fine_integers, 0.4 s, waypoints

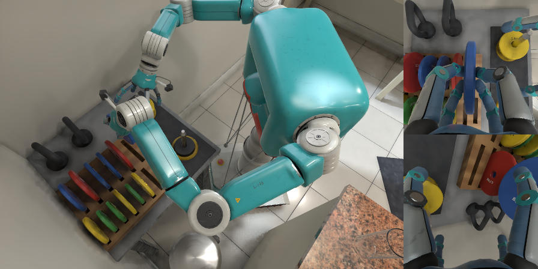R 535 -36 943, 40 37 -84, 85 18 49, 126, tips 0 -78 120, 78 0 120, 0 78 120, -78 0 120. L 586 78 992, 42 -39 -82, -12 -92 37, 17, tips 0 14 122, 16 0 122, 0 -16 122, -16 0 123. Base. Camera 382 499 1670, -7 -47 -88, -99 11 2
53522,-3640,94262,17458,23371,8527,12610,0,-7778,11974,7798,0,12018,0,7796,11991,-7789,0,11991,58590,7822,99176,26684,-427,6259,1686,0,1383,12203,1572,0,12212,0,-1643,12232,-1553,0,12256,0,0,0

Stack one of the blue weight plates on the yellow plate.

52443,110,95131,16318,21860,12198,12610,0,-7820,12033,7855,0,12002,0,7824,12027,-7863,0,11977,55797,12216,102163,26650,-444,6333,207,0,-775,10710,-1529,-200,9912,-100,1558,9834,1748,-200,9755,-4,-4,3
